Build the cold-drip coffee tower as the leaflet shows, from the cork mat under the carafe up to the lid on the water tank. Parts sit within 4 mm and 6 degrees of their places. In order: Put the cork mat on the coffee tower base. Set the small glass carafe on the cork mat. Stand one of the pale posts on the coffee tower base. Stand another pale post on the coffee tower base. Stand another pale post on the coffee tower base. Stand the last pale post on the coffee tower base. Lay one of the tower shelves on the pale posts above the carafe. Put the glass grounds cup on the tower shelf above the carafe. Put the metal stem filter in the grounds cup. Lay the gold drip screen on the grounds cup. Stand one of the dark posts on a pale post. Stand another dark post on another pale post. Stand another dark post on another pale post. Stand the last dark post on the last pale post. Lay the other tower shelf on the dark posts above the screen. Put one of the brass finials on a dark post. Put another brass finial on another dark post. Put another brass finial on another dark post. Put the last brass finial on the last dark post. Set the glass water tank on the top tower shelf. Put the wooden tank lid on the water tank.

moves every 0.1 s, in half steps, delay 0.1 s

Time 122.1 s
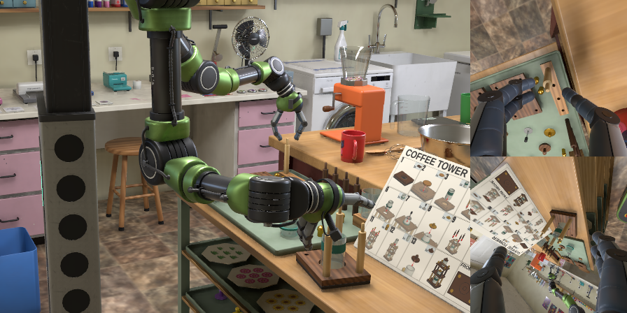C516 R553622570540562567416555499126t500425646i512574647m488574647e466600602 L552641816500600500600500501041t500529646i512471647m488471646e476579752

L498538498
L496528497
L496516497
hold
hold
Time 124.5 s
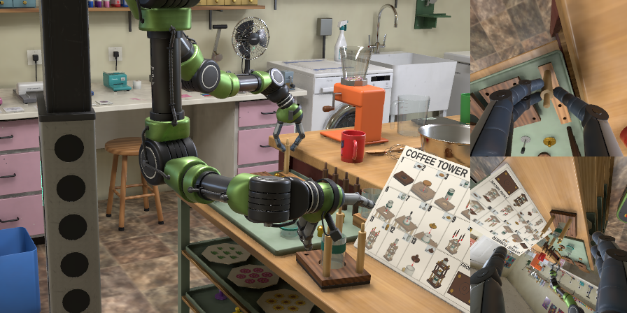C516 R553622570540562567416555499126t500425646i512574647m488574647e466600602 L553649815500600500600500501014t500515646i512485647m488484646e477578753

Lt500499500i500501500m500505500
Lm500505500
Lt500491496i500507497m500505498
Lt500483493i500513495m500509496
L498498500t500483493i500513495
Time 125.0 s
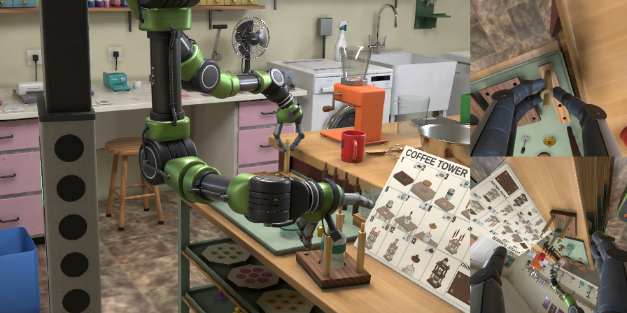C516 R553622570540562567416555499126t500425646i512574647m488574647e466600602 L553649815500600500600500501008t500513645i512486647m488488647e477578753

Lt500485494i500513495m500510496
Lt500486494i500514495
hold
L498492500
L498484500
L498476500
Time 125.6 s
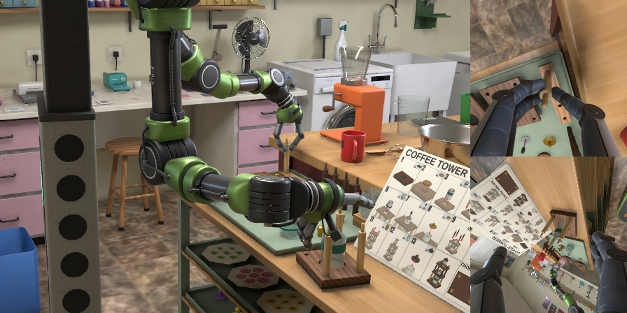C516 R553622570540562567416555499126t500425646i512574647m488574647e466600602 L553649815500600500600500501007t500511645i512486647m488488646e477578753

L498470500
L496468497
L496464497
L492456489500502500500
L488448476500506500500
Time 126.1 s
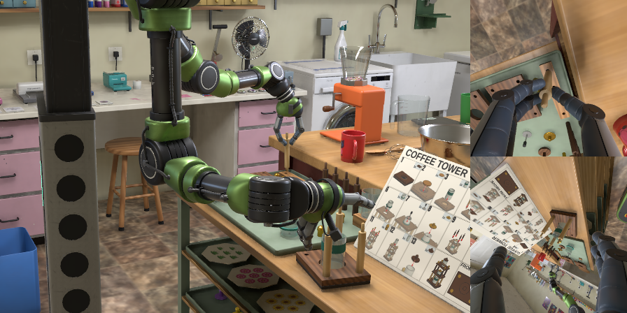C516 R553622570540562567416555499126t500425646i512574647m488574647e466600602 L553643815500600500600500501007t500511645i512486647m488488646e476579752

L479448444500512500500
L471452416500518500500t500486493i500515494m500511495
L466460395500522500500t500484492i500516493m500513494
L465462391500524502500t500482491i500518492m500514493
L467466389498524502500t500481491i500519492m500515493
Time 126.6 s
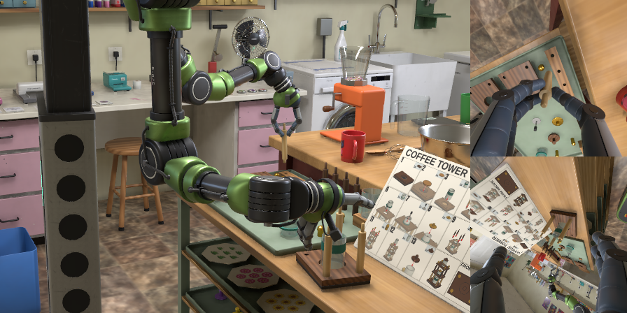C516 R553622570540562567416555499126t500425646i512574647m488574647e466600603 L548633803501600501600499491006t500511645i512486647m488489646e470587743

L468468387498524502500
L472474384498524500500m500514494
L475480378498524500500
L484488376498526502500
L492494377498526502500
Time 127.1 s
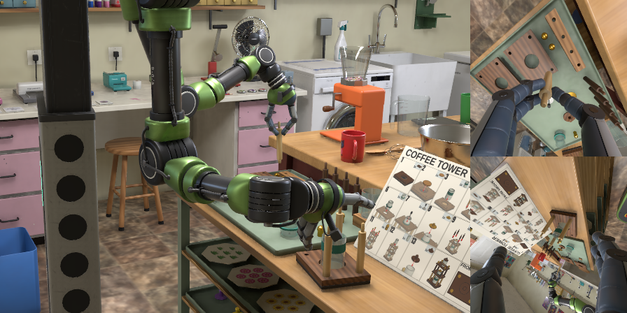C516 R553622570540562567416555499126t500425646i512574647m488574647e466600602 L542627778501600501596499474006t500511645i512487647m488489646e461594730

L500498378500526502500
L501500381500524500500
L501502379498522500500
L500502376498522500500t500484492i500518492m500512495
L500500376498524500500t500485493i500517493m500511495
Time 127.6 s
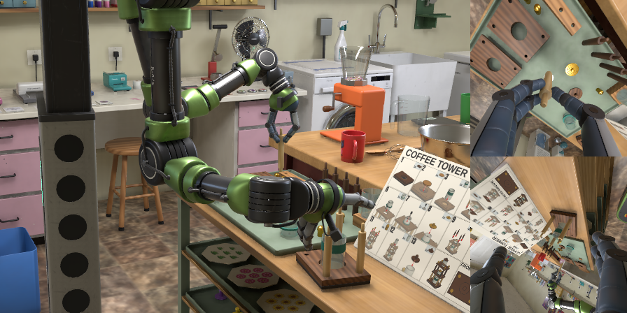C516 R553622570540562567416555499126t500425646i512574647m488574647e466600602 L542626752500600501590500456006t500511645i512487647m488489646e454598719

L500500376498524500500t500487494i500515494m500509496
L500502376498524500500
L500506376498522500500t500485493i500517493m500511496
L500506376498522500500t500483492i500519492m500513495
L501506379498522500500t500482491i500519491m500513494
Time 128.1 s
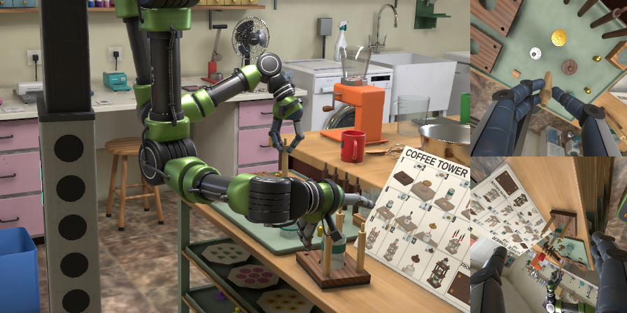C516 R553622570540562567416555499126t500425646i512574647m488574647e466600602 L542627724500600501581500441006t500511645i512487647m488489646e450599712

L501504379498524500500
L501502379498524500500
L501500379498526500500
L503500381498526500500
L503500381500524500500
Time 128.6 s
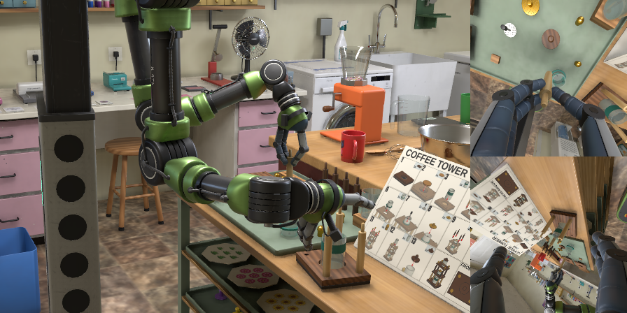C516 R553622570540562567416555499126t500425646i512574647m488574647e466600602 L543628698500600501569500427005t500511645i512487647m488490646e449599709

L507502380500522500500
L511504380502520500500
L515508383502518502500
L515506385504518503500
L513506385504518503500
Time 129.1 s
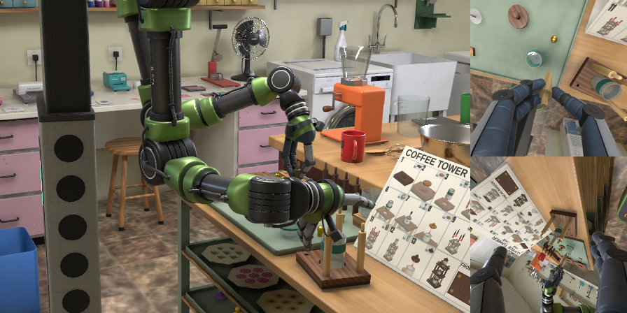C516 R553622569540562567416555499126t500425646i512574647m488574647e466600602 L545629671499600502556502417005t500511645i512487647m488490646e456598704

L511506384504520501500
L510512386502520500500
L509528408502514500500
L507548432
L502554462
